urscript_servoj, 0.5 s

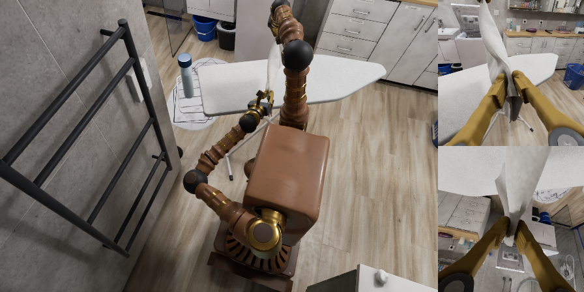R joints 172 -5 -68 103 -3 -50 -154, 208 -624 1249, 0 -53 -85, 100 1 -1, 5. L joints 79 -19 101 104 41 31 58, 169 -359 1138, -19 -98 -12, -94 14 31, 5. Torso joints 369. Camera 103 487 2017, 18 -50 -85, -94 -33 0
servoj([3.0010, -0.0956, -1.1915, 1.7947, -0.0539, -0.8662, -2.6950]) # right
rq_move(242) # right
servoj([1.3743, -0.3332, 1.7595, 1.8153, 0.7072, 0.5392, 1.0084]) # left
rq_move(243) # left
set_torso([0.369])

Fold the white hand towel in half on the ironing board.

servoj([3.0000, -0.0980, -1.1956, 1.7943, -0.0492, -0.8683, -2.6990]) # right
rq_move(238) # right
servoj([1.3720, -0.3321, 1.7577, 1.8175, 0.7054, 0.5386, 1.0079]) # left
rq_move(239) # left
